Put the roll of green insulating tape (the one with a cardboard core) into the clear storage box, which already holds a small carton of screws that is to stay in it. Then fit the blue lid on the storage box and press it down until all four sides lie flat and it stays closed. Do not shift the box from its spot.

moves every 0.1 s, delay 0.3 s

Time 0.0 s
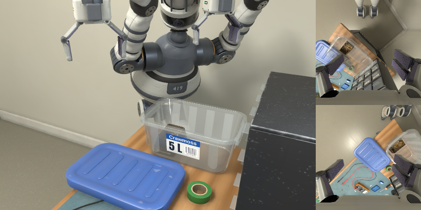C526 R463552418500600500595500532120e491522472 L547552461500600500595500532120e589521506

hold
R500501500
R500504498501499500500
R501510496503498501500e497501496
R503517493506496501500e494502493
R505524490507493501500e493503491
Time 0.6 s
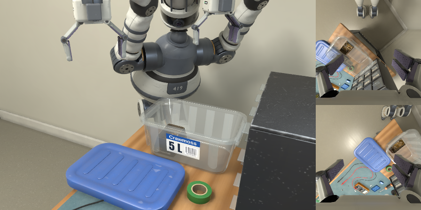C526 R463552418500600500595500532120e491522472 L547552461500600500595500532120e589521506

R507529488508491501500e491505489
R509535485509489501500e489507487
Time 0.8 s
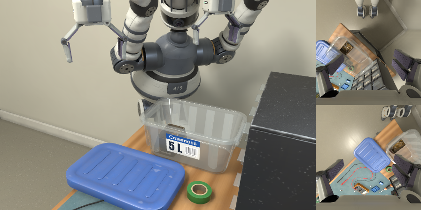C526 R463553417500600501594500533120e491523472 L547552461500600500595500532120e589521506

R513537484508487501500e488507486
R517538482507484501500e488508486
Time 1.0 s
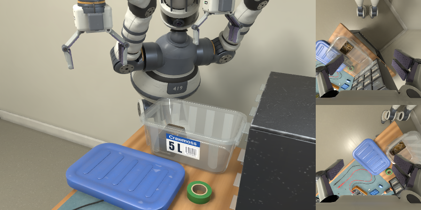C526 R464557416499600506593499536120e490523470 L547552461500600500595500532120e589521506

R523538481505482500500e487508486
R528536480503481498500e486509486
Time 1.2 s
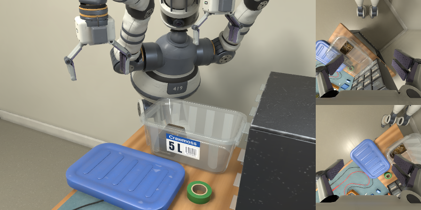C526 R465563413497599512591497542120e488525468 L547552461500600500595500532120e589521506

R532533479500481496500e486509487
R536527478497481494500e486509488
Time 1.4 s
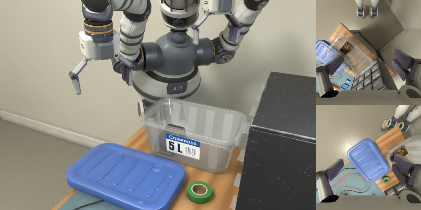C526 R468571410495598517586496551120e486526465 L547552461500600500595500532120e589521506

R539520477494482493500e485508489
R541514477491483491500e485507490
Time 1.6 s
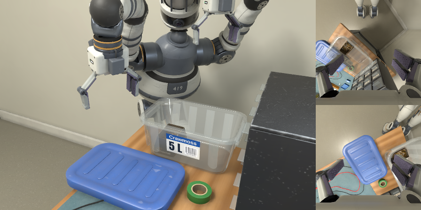C526 R473578406493598519579494561120e483528462 L547551461500600500595500532120e589521506

R541506478489485489500e485506492
R540499479489487488500e485507493
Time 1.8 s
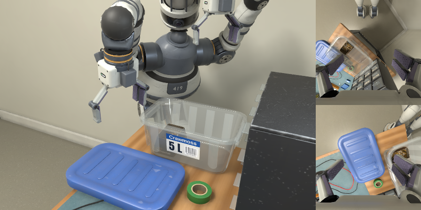C526 R479583402494598518571492570120e481530459 L547552461500600500595500532120e589521506

R536492480488490488500e486505494
R532489481488492488500e487503495
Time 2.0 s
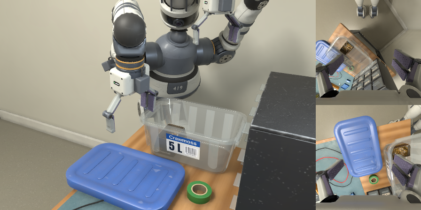C526 R487586398497599513562492578120e478532457 L547552461500600500595500532120e589521506

R527488484489494488500e488502496
R521486486491496490500e489503497
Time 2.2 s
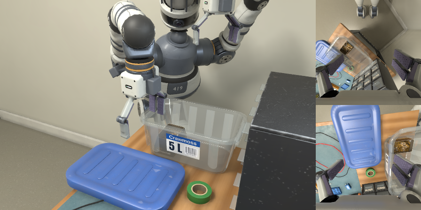C526 R494587394503600506554493584120e476534455 L547552461500600500595500532120e589521506

R515488490493497492500e491502498
R510491493495498494500e494501499
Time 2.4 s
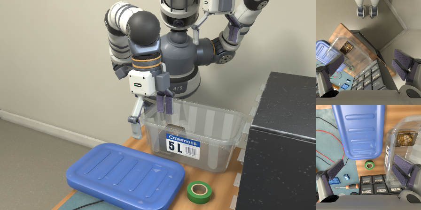C526 R500585390510600499549496587120e474535454 L547552461500600500595500532120e589521506

R506495496e496500500
hold
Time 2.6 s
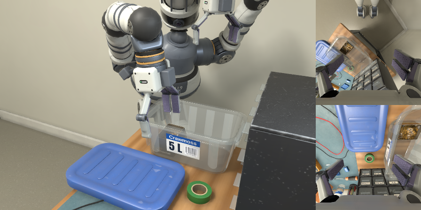C526 R505582387516598493546498589120e472535454 L547552461500600500595500532120e589521506

hold
hold
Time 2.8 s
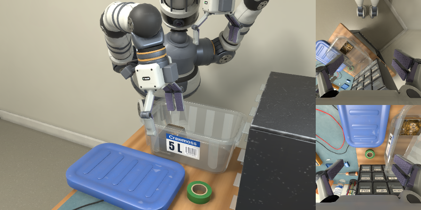C526 R507580386520597490545500590120e471535453 L547552461500600500595500532120e589521506

hold
R504509497499500499463
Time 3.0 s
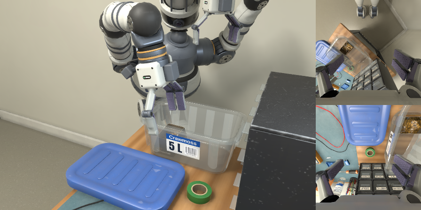C526 R507580385521597489544500590120e470535453 L547551461500600500595500532120e589521506

R509519494
R515532490499500498500
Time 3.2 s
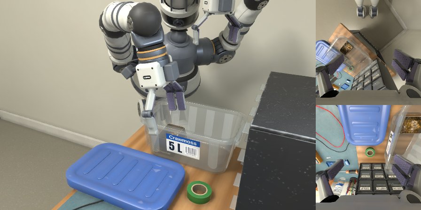C526 R507580385521597489544500590120e470535453 L547552461500600500595500532120e589521506

R519538488499500498500
R521541486499500497500
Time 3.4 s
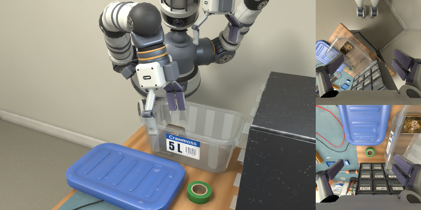C526 R508580385522597489544500590120e470536453 L547552461500600500595500532120e589521506

R521541486498500497500
R521541486498500497500
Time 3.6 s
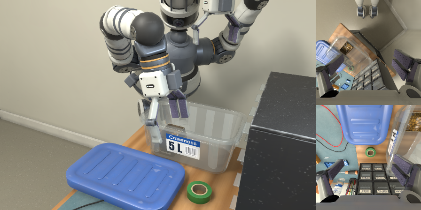C526 R510586384522597489544500590114e471538452 L547552461500600500595500532120e589521506

R519539487498500497500
R515531489
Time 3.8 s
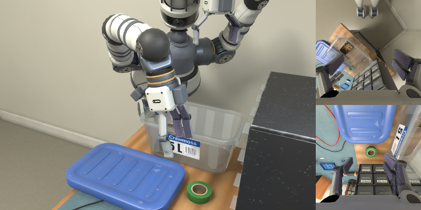C526 R514594381524596488544500590083e473541450 L547552461500600500595500532120e589521506

R511522492498500498500
R506512496
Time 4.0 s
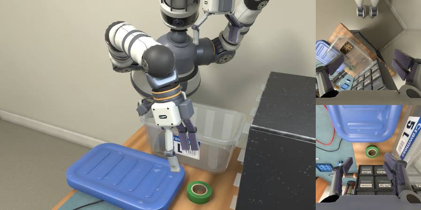C526 R518601379526596488544500590083e475546447 L547552461500600500595500532120e589521506

hold
R500501499
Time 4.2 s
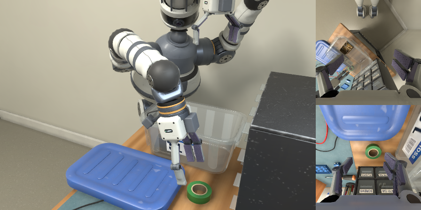C526 R521608376527595487544500590083e478550445 L547552461500600500595500532120e589521506

hold
hold
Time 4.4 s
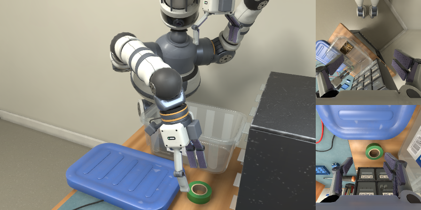C526 R523611375528595486544500590083e479552445 L547552461500600500595500532120e589521506

hold
R504506503
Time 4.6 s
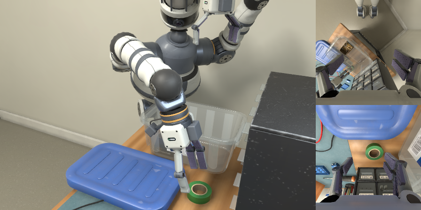C526 R522611375528595486544500590083e478552445 L547552461500600500595500532120e589521506

R508513505
R511519507
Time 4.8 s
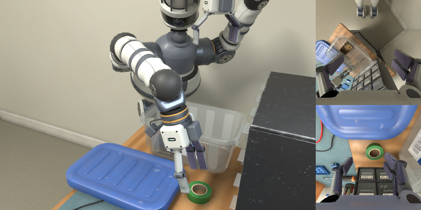C526 R523611375528595486544500590083e478552445 L547552461500600500595500532120e589521506

R510519506
R508518505
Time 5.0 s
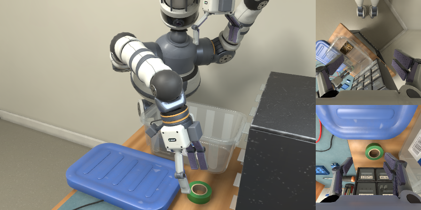C526 R523612376528595486544500590083e478552445 L547552461500600500595500532120e589521506

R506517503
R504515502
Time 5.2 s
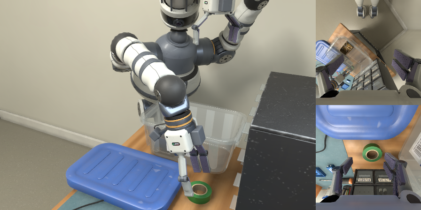C526 R526616377528595486544500590083e479552445 L547552461500600500595500532120e589521506

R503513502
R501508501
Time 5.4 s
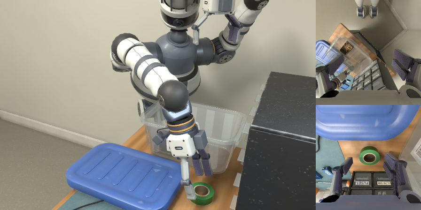C526 R527619378528595486544501590083e479552445 L547552461500600500595500532120e589521506

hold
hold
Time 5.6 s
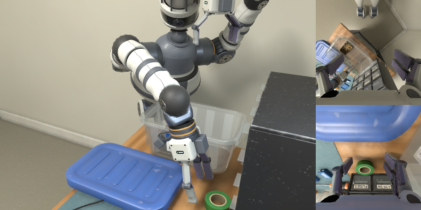C526 R528622378528595486544500590083e480553444 L547552461500600500595500532120e589521506

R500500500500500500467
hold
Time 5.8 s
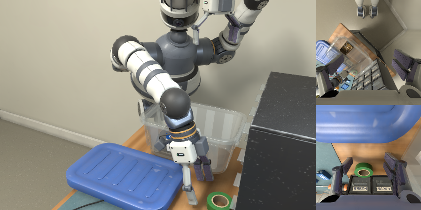C526 R528624378528595486544500590083e480554444 L547552461500600500595500532120e589521506

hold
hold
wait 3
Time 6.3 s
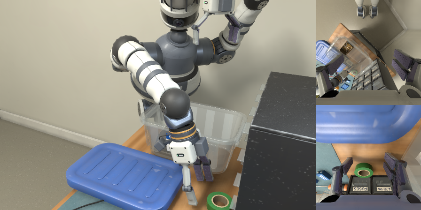C526 R528624378528595486544501590083e480554444 L547552461500600500595500532120e589521506

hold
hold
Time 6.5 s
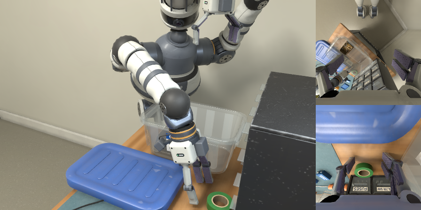C526 R528624378528595486544501590061e480554444 L547552461500600500595500532120e589521506

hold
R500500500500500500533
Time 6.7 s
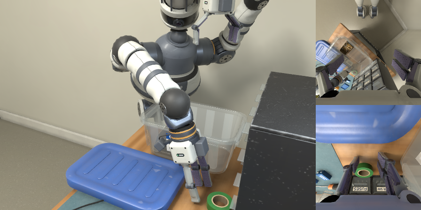C526 R528624378528595486544501590050e480554444 L547552461500600500595500532120e589521506

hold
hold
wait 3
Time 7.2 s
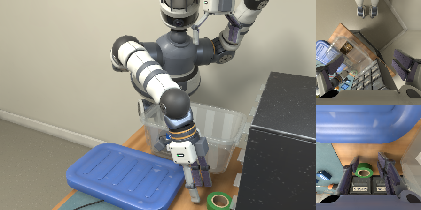C526 R528624378528595486544501590051e480554444 L547552461500600500595500532120e589521506

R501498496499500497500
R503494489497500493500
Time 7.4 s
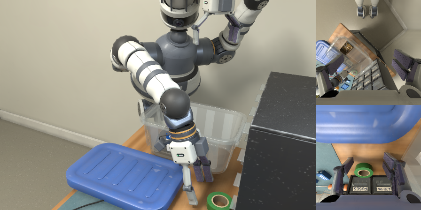C526 R528624378528595486544501590083e480554444 L547552461500600500595500532120e589521506

R508492483495500489500
R515495482494500488500
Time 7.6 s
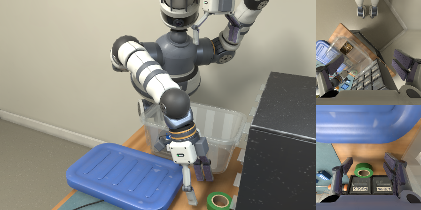C526 R528624378528595486544501590083e480554444 L547552461500600500595500532120e589521506

R520499485495500489500
R520502488496501492500
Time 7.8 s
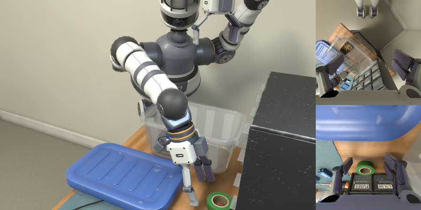C526 R529622376533593483544500590083e479554444 L547552461500600500595500532120e589521506

R517503490497501495500
R515504492
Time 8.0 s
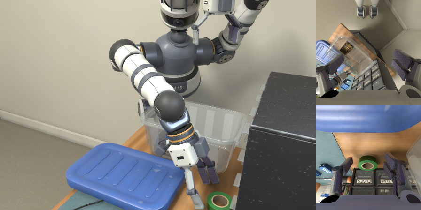C526 R532622373540590480544500590083e478556443 L547552461500600500595500532120e589521506

R511503494
hold
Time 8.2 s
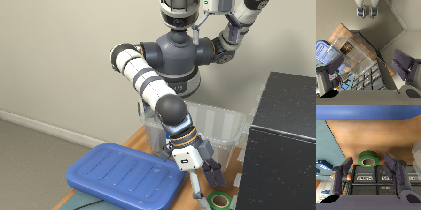C526 R535622371544587478545500589083e479559442 L547552461500600500595500532120e589521506

hold
hold
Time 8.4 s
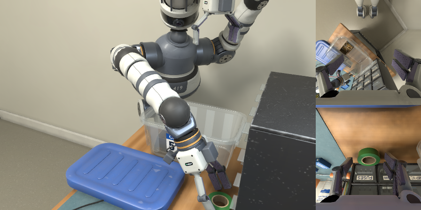C526 R538623369545587478545500589083e481562442 L547552461500600500595500532120e589521506

R500500500500500500467
hold
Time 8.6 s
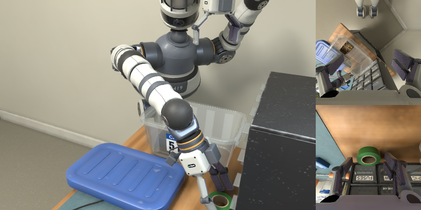C526 R539623369545586477545500589083e483564442 L547552461500600500595500532120e589521506

hold
hold
hold
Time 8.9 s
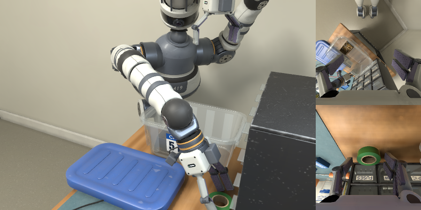C526 R539623369545586477545500589083e483564442 L547552461500600500595500532120e589521506

hold
hold
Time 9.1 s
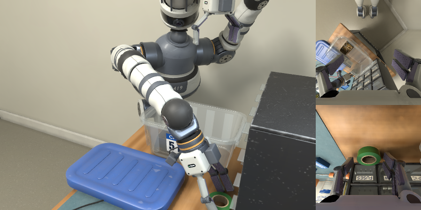C526 R539623369545586477545500589070e483564442 L547552461500600500595500532120e589521506

hold
R493494504
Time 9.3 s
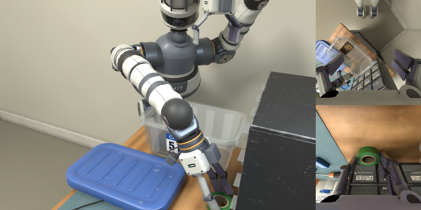C526 R539623369545586477545500589059e483564442 L547552461500600500595500532120e589521506

R486487507
R481475510
R481468512
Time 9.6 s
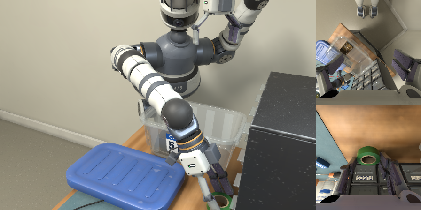C526 R539623369545586477545500589059e483564442 L547552461500600500595500532120e589521506

R483459512
R485453512
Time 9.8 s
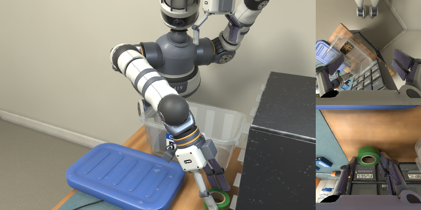C526 R536620370545586477545501589059e480560442 L547552461500600500595500532120e589521506

R487446513
R488442516
